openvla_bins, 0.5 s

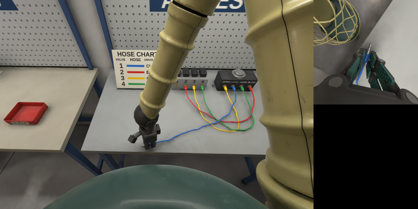R -35 182 673, 0 63 77, -29 -74 61, 15. Base. Camera 1524, 0 -64 -77

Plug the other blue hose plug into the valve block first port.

157 82 130 128 167 176 16 128 128 128
